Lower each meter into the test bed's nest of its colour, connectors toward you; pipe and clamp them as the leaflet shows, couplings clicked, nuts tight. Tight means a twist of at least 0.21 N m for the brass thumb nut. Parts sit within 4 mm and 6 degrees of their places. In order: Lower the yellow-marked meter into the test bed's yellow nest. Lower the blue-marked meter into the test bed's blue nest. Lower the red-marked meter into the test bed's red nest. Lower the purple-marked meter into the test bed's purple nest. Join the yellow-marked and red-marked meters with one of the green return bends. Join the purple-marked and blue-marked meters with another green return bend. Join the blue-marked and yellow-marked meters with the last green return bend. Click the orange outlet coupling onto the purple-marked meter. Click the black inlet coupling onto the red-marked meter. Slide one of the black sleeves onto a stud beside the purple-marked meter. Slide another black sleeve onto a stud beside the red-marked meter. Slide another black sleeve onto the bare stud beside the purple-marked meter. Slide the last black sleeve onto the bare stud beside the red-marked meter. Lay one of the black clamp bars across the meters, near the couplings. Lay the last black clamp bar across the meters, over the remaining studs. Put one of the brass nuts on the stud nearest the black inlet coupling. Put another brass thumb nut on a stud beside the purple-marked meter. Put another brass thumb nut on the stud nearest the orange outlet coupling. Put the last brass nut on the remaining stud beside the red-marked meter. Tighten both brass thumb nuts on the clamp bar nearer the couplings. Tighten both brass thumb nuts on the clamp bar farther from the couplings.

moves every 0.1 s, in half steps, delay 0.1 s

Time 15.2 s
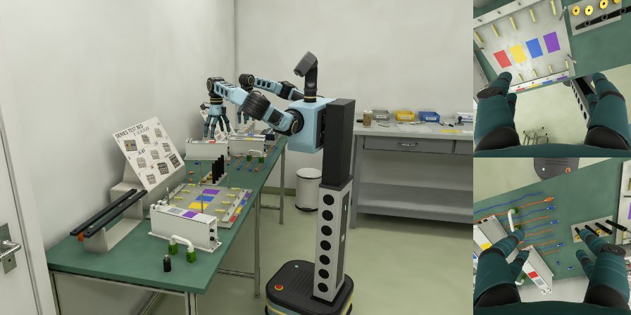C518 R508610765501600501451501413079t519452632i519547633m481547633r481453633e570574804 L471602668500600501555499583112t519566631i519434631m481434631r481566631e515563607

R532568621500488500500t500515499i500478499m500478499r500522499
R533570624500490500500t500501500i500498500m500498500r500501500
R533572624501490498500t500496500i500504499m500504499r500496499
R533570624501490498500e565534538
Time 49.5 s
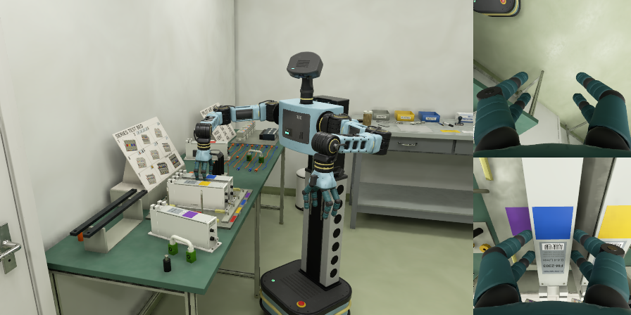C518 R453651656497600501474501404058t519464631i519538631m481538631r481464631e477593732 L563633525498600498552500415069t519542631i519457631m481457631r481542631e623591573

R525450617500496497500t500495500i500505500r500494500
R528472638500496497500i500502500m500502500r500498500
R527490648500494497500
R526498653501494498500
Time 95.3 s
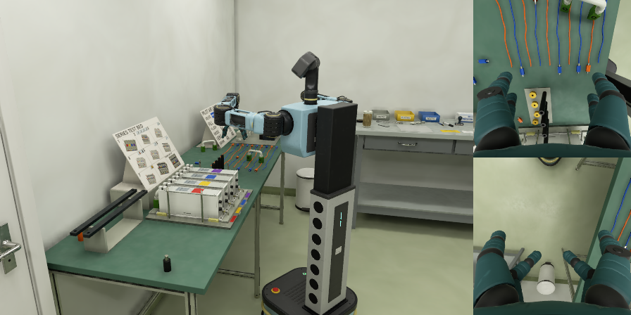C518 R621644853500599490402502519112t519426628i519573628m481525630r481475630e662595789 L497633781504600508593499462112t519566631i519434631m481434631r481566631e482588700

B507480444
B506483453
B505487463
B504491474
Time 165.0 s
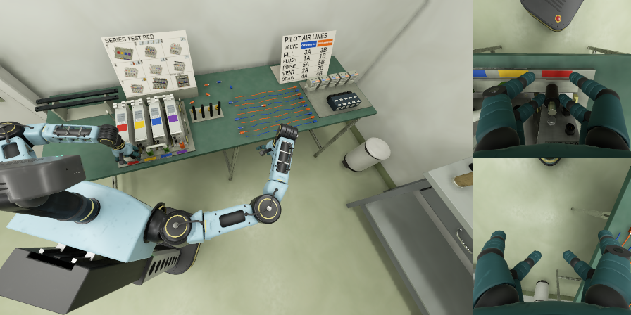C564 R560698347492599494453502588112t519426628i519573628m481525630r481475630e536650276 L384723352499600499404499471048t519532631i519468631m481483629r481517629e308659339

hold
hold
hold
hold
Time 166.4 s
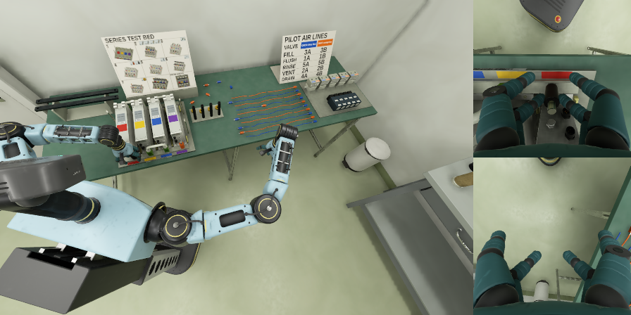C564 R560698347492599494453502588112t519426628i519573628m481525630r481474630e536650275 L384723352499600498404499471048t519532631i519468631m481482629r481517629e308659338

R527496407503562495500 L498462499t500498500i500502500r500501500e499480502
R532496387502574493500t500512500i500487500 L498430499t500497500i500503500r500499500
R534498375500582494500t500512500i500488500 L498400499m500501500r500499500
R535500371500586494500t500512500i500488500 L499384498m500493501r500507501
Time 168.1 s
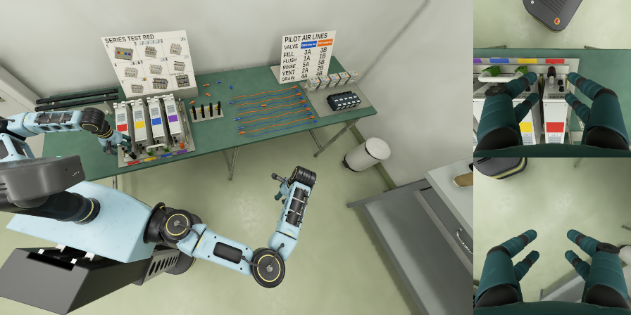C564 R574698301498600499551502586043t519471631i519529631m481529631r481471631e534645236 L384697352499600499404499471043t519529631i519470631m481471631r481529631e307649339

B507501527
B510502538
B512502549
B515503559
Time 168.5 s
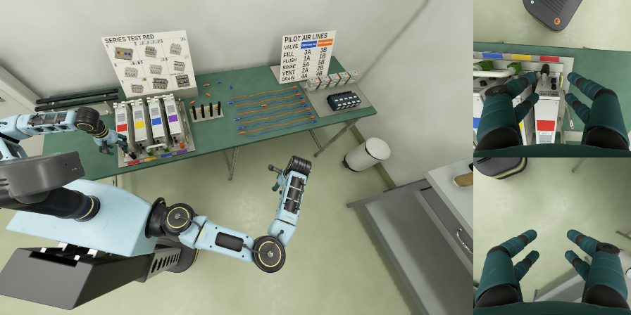C564 R571698315498600499544502590043t519471631i519529631m481529631r481471631e535645247 L378697353499600499407499464043t519529631i519470631m481471631r481529631e302649334

B517503567
B519504573
B519504577
B520504581
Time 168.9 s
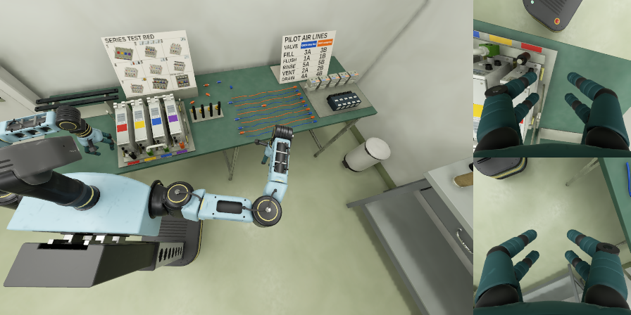C564 R558698351499600498527502596043t519471631i519529631m481529631r481471631e535645277 L361697352499600499415499448043t519529631i519470631m481471631r481529631e290649320

B521504583
B521504584
B520505582
B520504578
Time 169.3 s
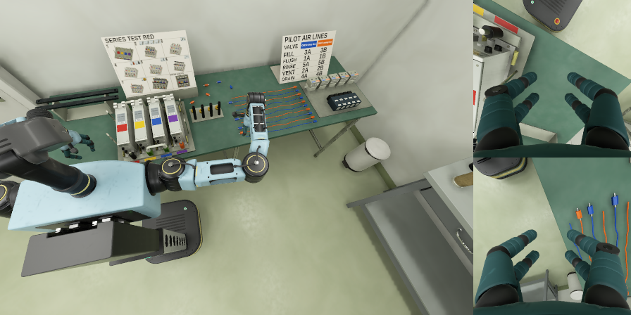C564 R528698397499600498501502600043t519471631i519529631m481529631r481471631e524645324 L338697347500600499431499427043t519529631i519470631m481471631r481529631e277649294

B519504573
B517503566
B514503558
B512502549
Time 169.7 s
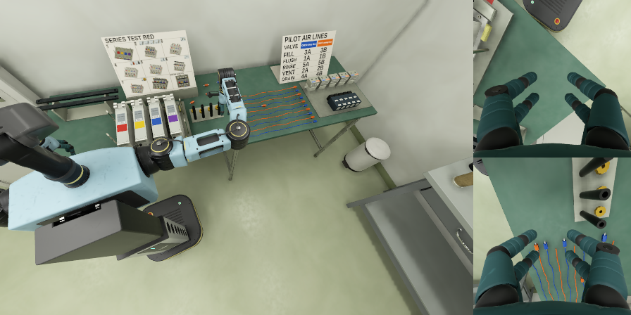C564 R501698423500600498483502598043t519471631i519529631m481529631r481471631e513645347 L323697339500600499446499416043t519529631i519470631m481471631r481529631e273649279

B510502540
B507501529
B504501517
hold
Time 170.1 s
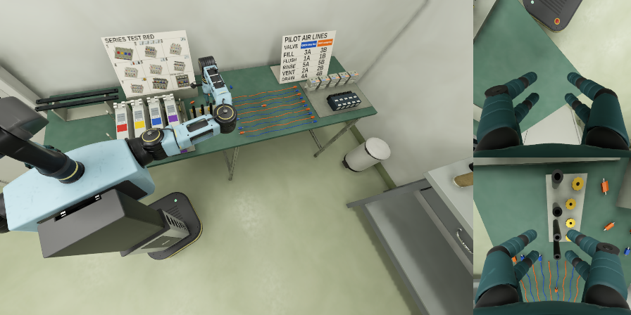C564 R480698438500600498471502596043t519471631i519529631m481529631r481471631e501645364 L314697332500600499457499410043t519529631i519470631m481471631r481529631e272649266

hold
hold
hold
hold
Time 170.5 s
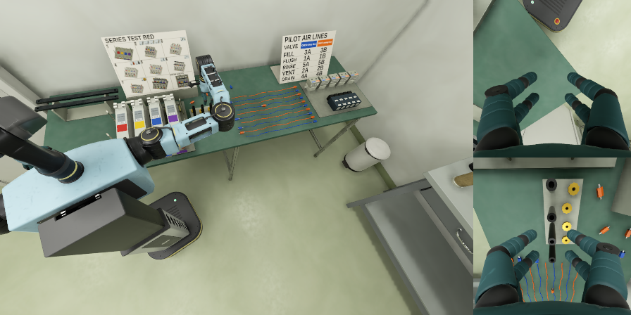C564 R479698438500600498470502595043t519471631i519529631m481529631r481471631e500645364 L314697332500600499457499410043t519529631i519470631m481471631r481529631e271649266

hold
hold
hold
R501528496
R501560496
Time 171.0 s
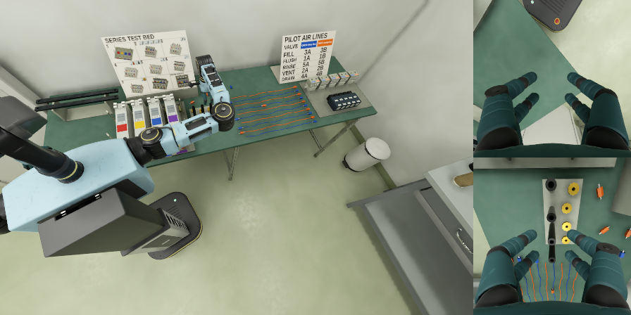C564 R479698438500600498470502595043t519471631i519529631m481529631r481471631e500645364 L314697332500600499457499410043t519529631i519470631m481471631r481529631e272649266

R501582496
R501582496
R501558496
hold
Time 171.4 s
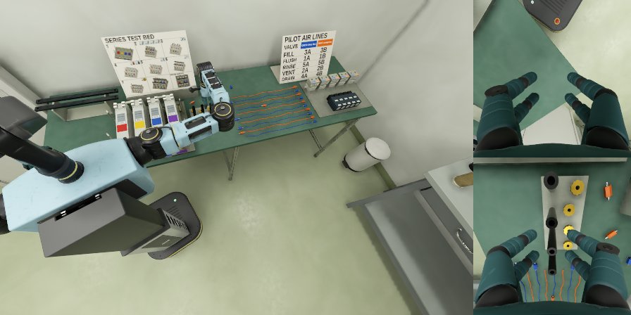C564 R479710438500600498470502595042t519471631i519529631m481529631r481471631e500645365 L314697332500600499457499410043t519529631i519470631m481471631r481529631e272649266

hold
R499502496
hold
hold
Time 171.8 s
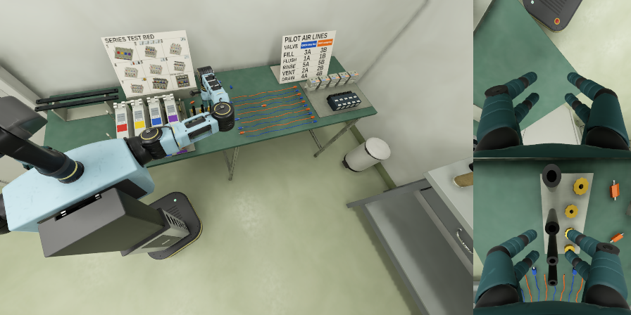C564 R479713438500600498470502595042t519471631i519529631m481529631r481471631e500645365 L314697332500600499457499410043t519529631i519470631m481471631r481529631e272649266

Rm500492500r500508500
Rm500488500r500512500
Rm500482495r500518495
Rm500483495r500518495
Rm500483493r500517493
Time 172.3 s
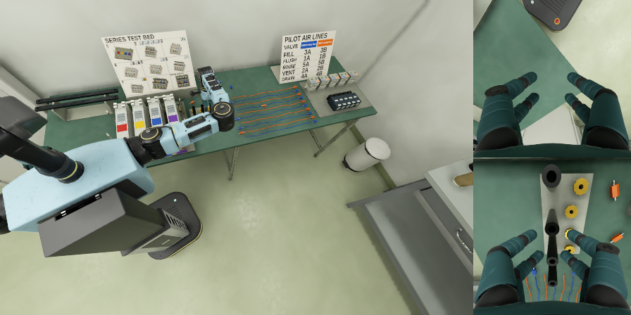C564 R479713438500600498470502595042t519471631i519529631m481519630r481481631e500645365 L314697332500600499457499410043t519529631i519470631m481471631r481529631e272649266

Rm500484493r500517493
hold
Rm500484493
hold
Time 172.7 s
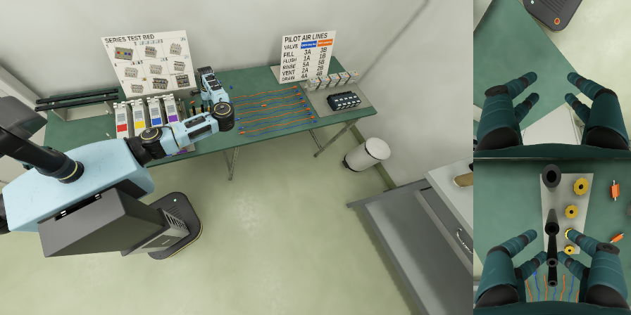C564 R479713438500600498470502595042t519471631i519529631m481514629r481486629e500645365 L314697332500600499457499410043t519529631i519470631m481471631r481529631e272649266

hold
R499464498
R499430496500498500500
R493392492500484500500
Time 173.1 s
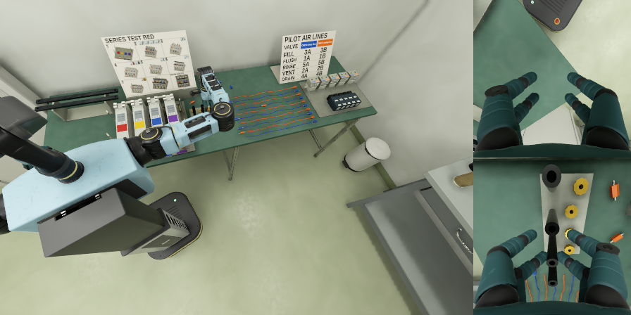C564 R479711438500600498470502595042t519471631i519529631m481514629r481486629e500645364 L314697332500600499457499410043t519529631i519470631m481471631r481529631e272649266

R489374484500466500500
R480374475500438500500
R475384466500414500500
R471402456500396500500e505502490
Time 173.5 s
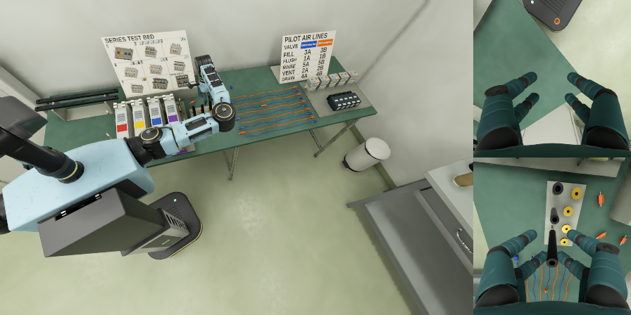C564 R477695437500600499457501590042t519471631i519529631m481514629r481486629e501644363 L314697332500600499457499410043t519529631i519470631m481471631r481529631e272649266

R470420453500386500500
R470434453498384501500
R470446453498382499500
R468456455498382499500
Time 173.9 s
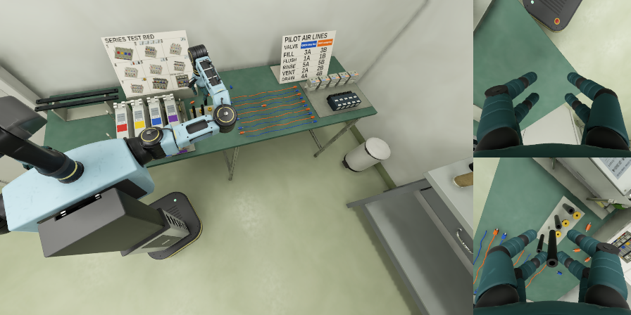C564 R472681432501600499415501553042t519471631i519529631m481514628r481486629e502644361 L314697332500600499457499410043t519529631i519470631m481471631r481529631e272649266

R468462455498382501500
R468468455498382501500
R468470455498384501500
R468474453500384500500
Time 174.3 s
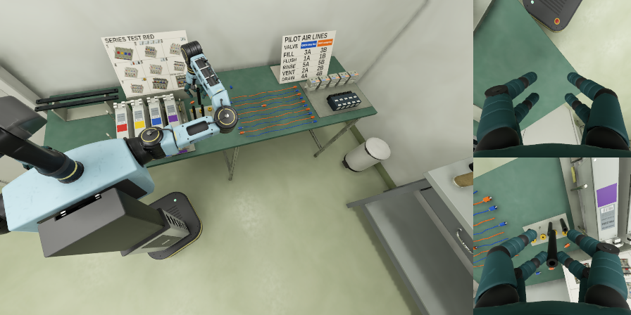C564 R465675425501600499400501493042t519471631i519529631m481514628r481486629e503643360 L314697332500600499457499410043t519529631i519470631m481471631r481529631e272649266

R468478453500384500500e502482487
R470482453500384500500e504468478
R470482455498384501500e503452474
R470484455498384501500e502446470
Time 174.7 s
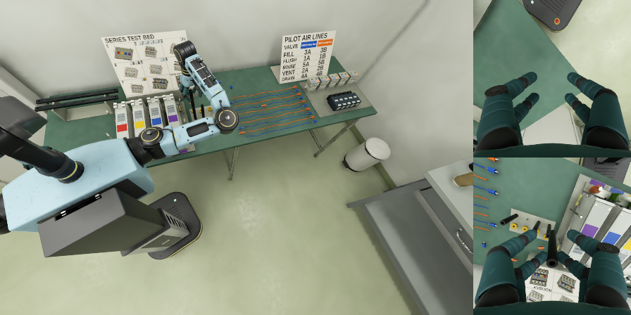C564 R459671417502600501423502436042t519471631i519529631m481514628r481486629e503641357 L314697332500600499457499410043t519529631i519470631m481471631r481529631e272649266

R468484455498384501500e501454475
R468486455500384500500e501462475
R470486455500386500500e499478484
R474490460500396500500
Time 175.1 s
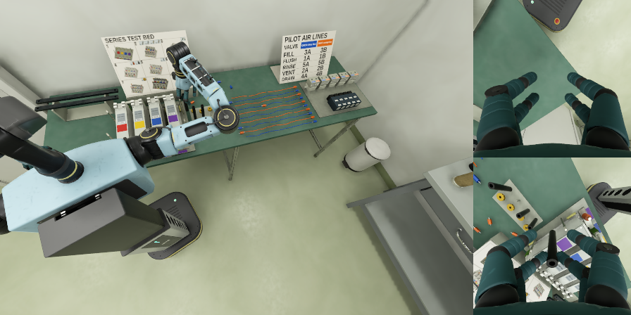C564 R453669408502600501483502401042t519471631i519529631m481513628r481486629e504633352 L314697332500600499457499410043t519529631i519470631m481471631r481529631e272649266

R477492465498412501500
R484496475499442502500
R492496486499468502500
hold
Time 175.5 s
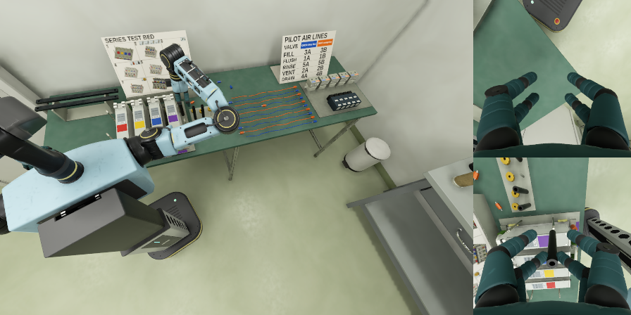C564 R450668402501600501528501404042t519471631i519529631m481513628r481487629e504634351 L314697332500600499457499410043t519529631i519470631m481471631r481529631e272650266

hold
hold
hold
R507510502501502502500
R514524504501502504500
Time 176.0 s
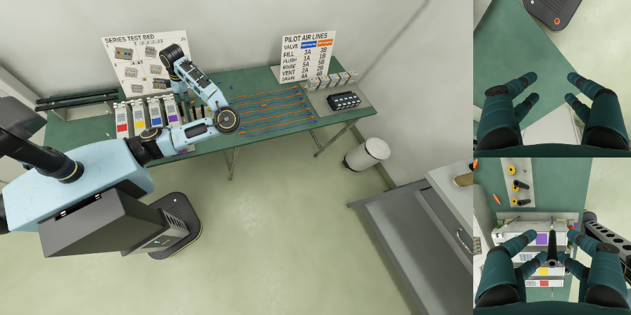C564 R450668402500600501531501405042t519471631i519529631m481513628r481487629e504634351 L314697332500600499457499410043t519529631i519470631m481471631r481529631e272649266

R514536504
R511540501
R504538499
R501534498
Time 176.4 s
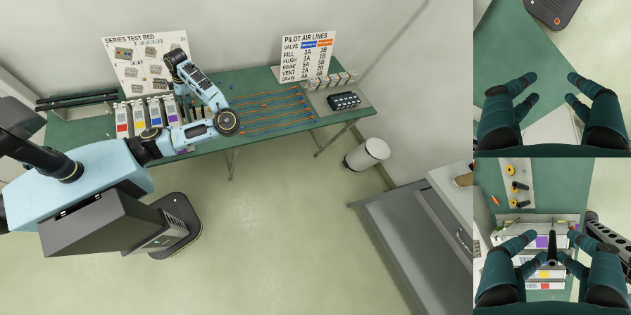C564 R452673403499600501530502405042t519471631i519529631m481513628r481487629e505633348 L314697332500600499457499410043t519529631i519470631m481471631r481529631e272649266

hold
R501512498
hold
hold
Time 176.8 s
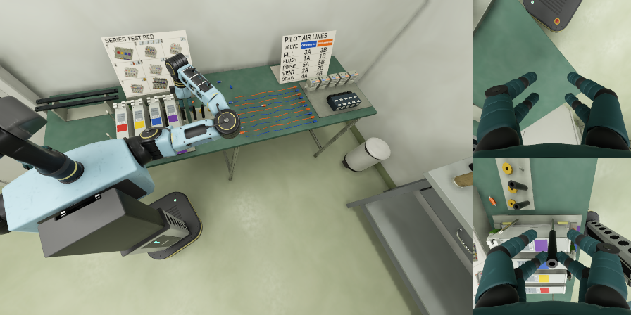C564 R452677403499600501530502405042t519471631i519529631m481513628r481487629e505633347 L314697332500600499457499410043t519529631i519470631m481471631r481529631e272650266

hold
R499508496
R499518496
R499530496
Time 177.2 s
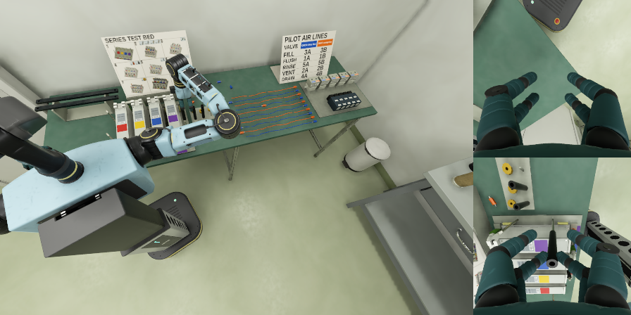C564 R452677403499600502530502405042t519471631i519529631m481513628r481487629e505633347 L314697332500600499457499410043t519529631i519470631m481471631r481529631e272650266

R499532496
R501526496
hold
hold
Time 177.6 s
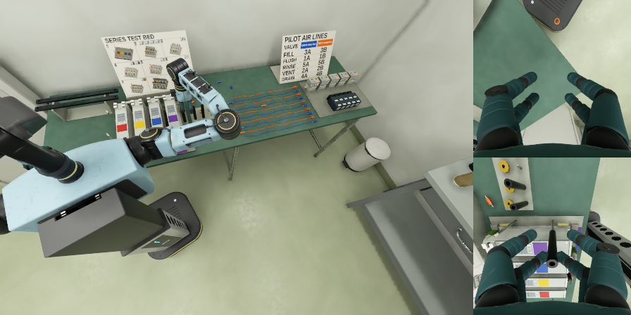C564 R452682402499600501530502405042t519471631i519529631m481513628r481487629e505633346 L314697332500600499457499410043t519529631i519470631m481471631r481529631e272650266

hold
hold
R499518498
R499536498
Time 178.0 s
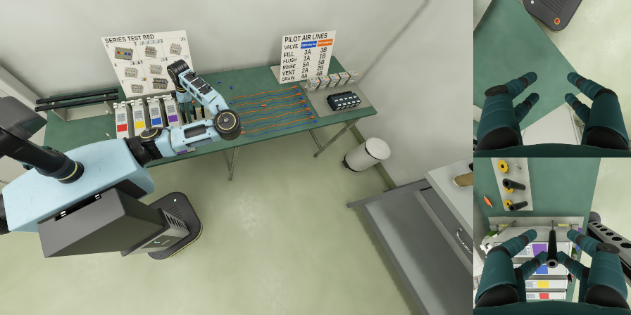C564 R452683402499600502530502405042t519471631i519529631m481513628r481487629e505633346 L314697332500600499457499410043t519529631i519470631m481471631r481529631e272649266

R499552498
R499558498
R501564498
R501570498
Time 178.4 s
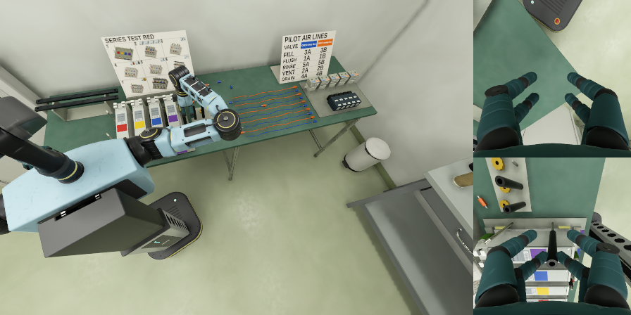C564 R452692403499600501530502405042t519471631i519529631m481513628r481487629e505632346 L314697332500600499457499410043t519529631i519470631m481471631r481529631e272650266

R501578498
R499582498
R499584498
R501576498
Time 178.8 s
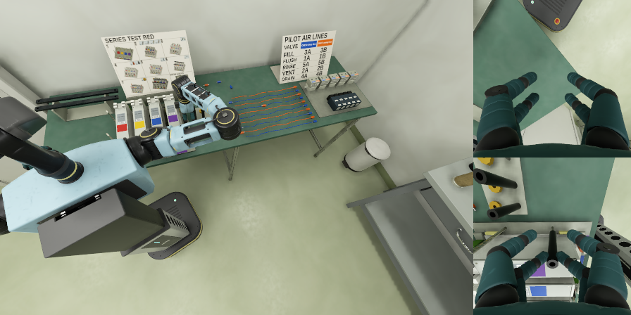C564 R451705402499600501530501405042t519471631i519529631m481513628r481487629e504632348 L313697332500600499457499410043t519529631i519470631m481471631r481529631e272650266

R501554498
R501530498
hold
hold
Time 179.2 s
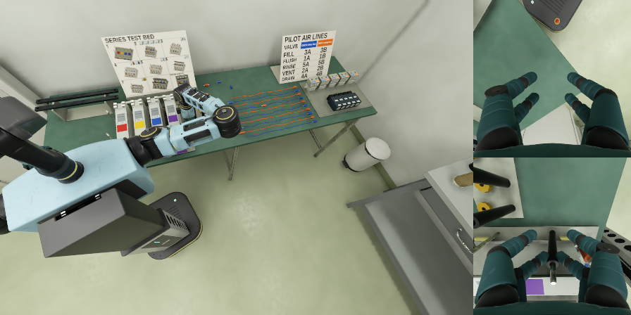C564 R452711402499600501530502405042t519471631i519529631m481513628r481488628e504633350 L314697332500600499457499410043t519529631i519470631m481471631r481529631e272650266

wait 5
R500500500
hold
hold
hold
R502498499m500492497r500507497
R502492499m500499500r500499500
R499466498t500498500i500502500m500502500r500498500
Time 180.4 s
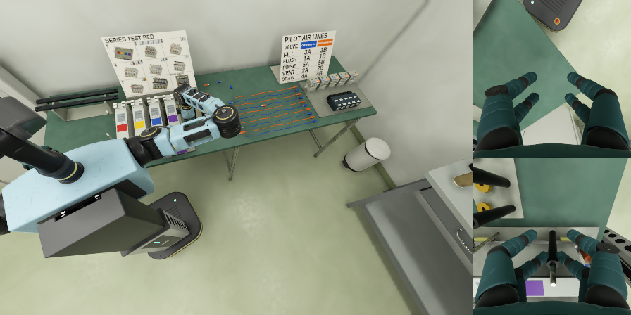C564 R452711402499600501530502405042t519471631i519529631m481514629r481487629e504633350 L313697332500600499457499410043t519529631i519470631m481471631r481529631e272650266

R499436498500502500500m500503500r500497500
R498404501500508500500t500501500i500499500e505502482
R497388503500518500500t500501500i500499500
R498406513500546500500m500504500r500495501
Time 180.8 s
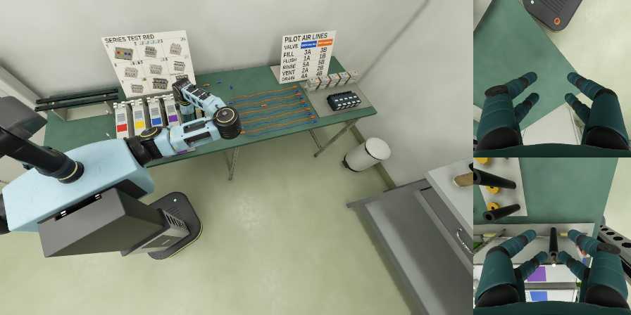C564 R451702403499600502528502404044t519470631i519530631m481517629r481485629e504632348 L314697332500600499457499410043t519529631i519470631m481471631r481529631e272649266

R500436523500574500500m500509501r500489502
R501472531498596501500m500510502r500488502
R502492535498608501500m500509502
R502506535499610498500r500494501
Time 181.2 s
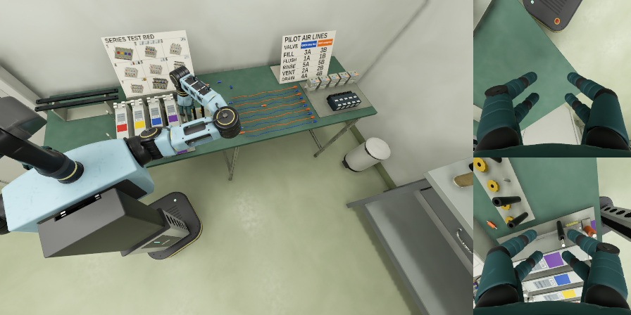C564 R451692408499600502491502400043t519470631i519529631m481525630r481475630e504632349 L313697332500600499457499410043t519529631i519470631m481471631r481529631e272649266

R502512535499612498500
R501518533499612498500
R501518533500612500500m500501500
R500520535500612500500
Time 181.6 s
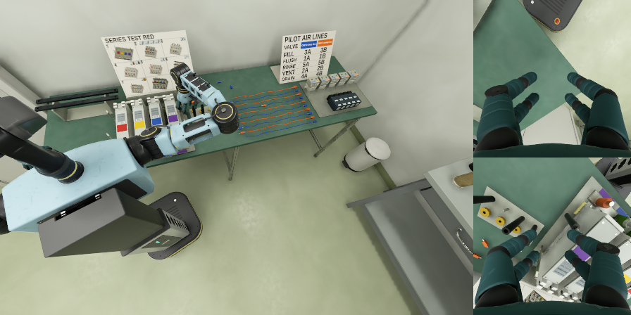C564 R452694416501600501430501428043t519470631i519529631m481528631r481471631e503633355 L314697332500600499457499410043t519529631i519470631m481471631r481529631e272649266

R500520535500612500500e491518534
R500520535500612500500
R502520535500612500500
R504520534499612498500
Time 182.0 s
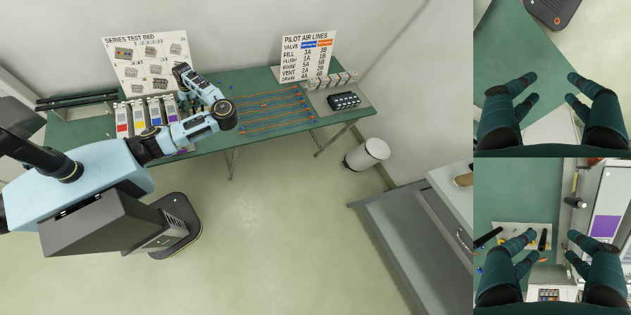C564 R453698423501600499402501480043t519470631i519529631m481529631r481471631e501635360 L314697332500600499457499410043t519529631i519470631m481471631r481529631e272649266

R501518533500608500500
R500516529500598500500
R501514525502582499500
R501508516502556499500
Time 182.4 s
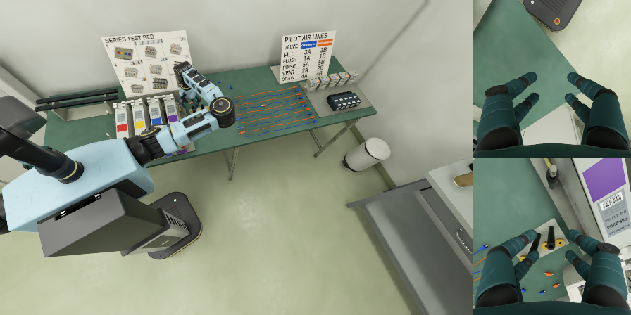C564 R455701428501600498406502534043t519470631i519529631m481529631r481471631e500638364 L314697332500600499457499410043t519529631i519470631m481471631r481529631e272649266

hold
hold
R499500498500504500500
hold
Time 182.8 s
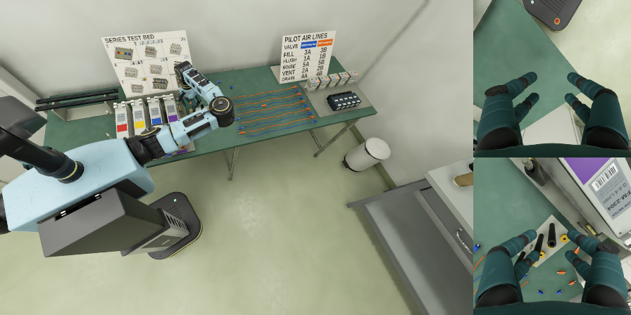C564 R455701430501600498411501546043t519470631i519529631m481529631r481471631e499638365 L314697332500600499457499410043t519529631i519470631m481471631r481529631e272649266

hold
R500522494
R500544492
R500562492
R500562494
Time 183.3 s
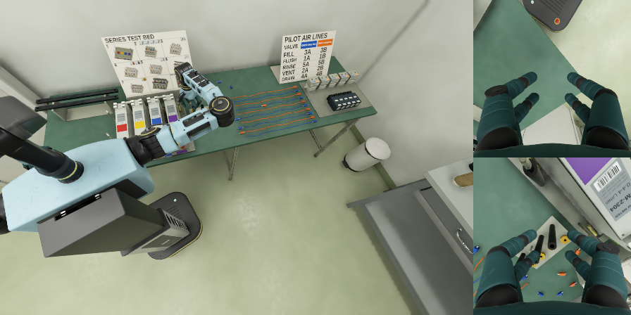C564 R455704429501600498412502547043t519470631i519529631m481529631r481471631e499638365 L314697332500600499457499410043t519529631i519470631m481471631r481529631e272649266

R501544496
R501524496
hold
hold
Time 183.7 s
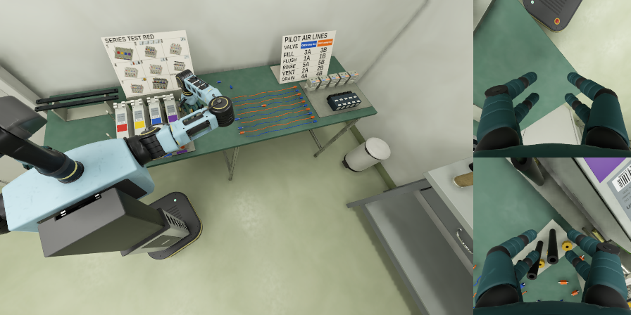C564 R455712429501600498412502547043t519470631i519529631m481529631r481471631e499639366 L314697332500600499457499410043t519529631i519470631m481471631r481529631e272649266

hold
hold
Rm500490501r500510501
Rm500482496r500518496
Rm500482495r500518495
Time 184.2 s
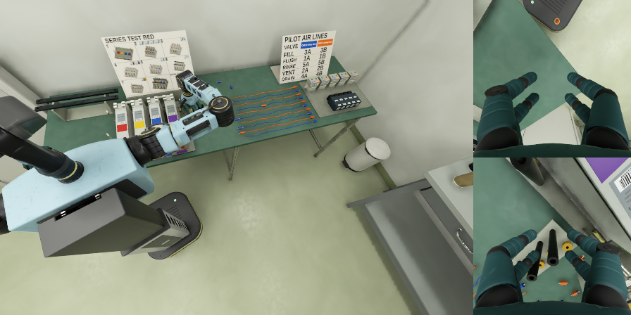C564 R455713429501600498412502547043t519470631i519529631m481528631r481472631e499639366 L314697332500600499457499410043t519529631i519470631m481471631r481529631e272649266

Rm500483494r500517494
Rm500483493r500517493
Rm500484493r500516493
hold
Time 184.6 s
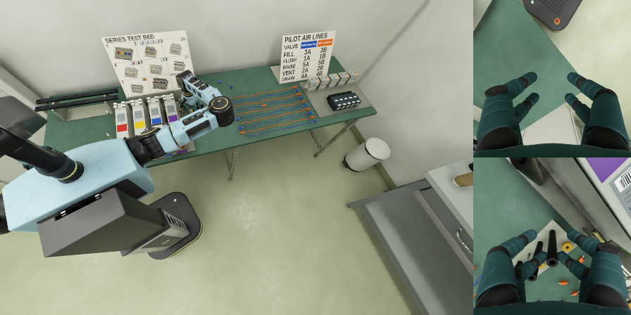C564 R455713429501600498412502547043t519470631i519529631m481514628r481486629e499639366 L314697332500600499457499410043t519529631i519470631m481471631r481529631e272649266

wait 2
R499466498
R499432498
R492394494500502500500
R480376487500504500500
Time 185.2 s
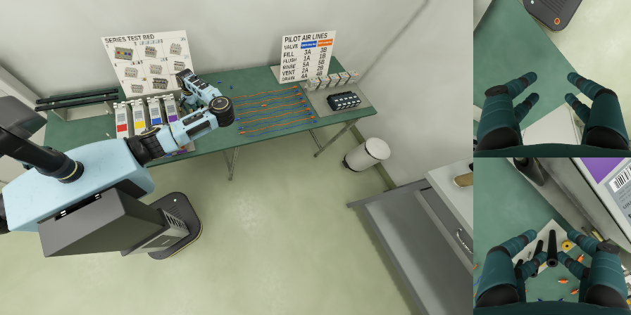C564 R455709429501600498411502547043t519470631i519529631m481514628r481486628e499638366 L314697332500600499457499410043t519529631i519470631m481471631r481529631e272649266

R458374477500510500500
R436384465500514500500
R413402452500518500500
R396420443500522500500
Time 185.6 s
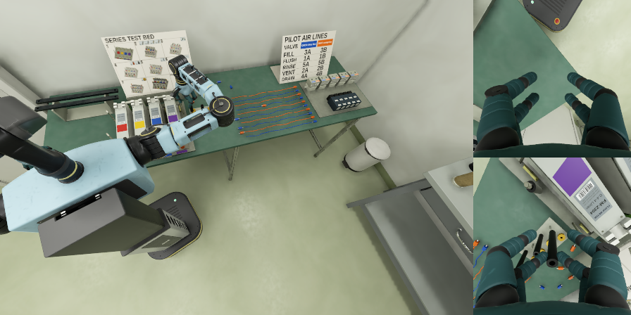C564 R450690426501600499413501550043t519470631i519529631m481514628r481486628e499638365 L314697332500600499457499410043t519529631i519470631m481471631r481529631e272649266

R386438437498524501500
R378450433498528501500
R376462432498528501500
R374468431500528500500e415558594
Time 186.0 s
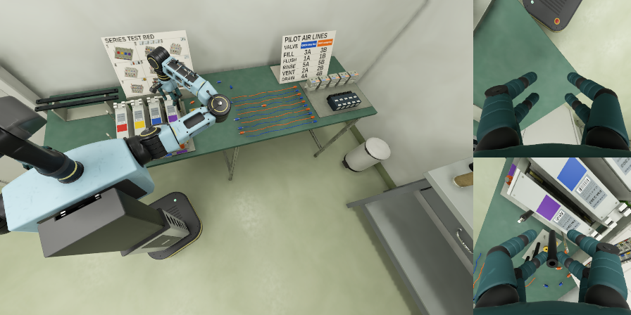C564 R432679416501600498421502562043t519470631i519529631m481513628r481487628e491647378 L314697332500600499457499410043t519529631i519470631m481471631r481529631e272649266

R373472429500528500500e402540591
R372472427500528500500e393510583
R370470427500528500500e389492576 Le498496501
R370470427501528502500e385476569
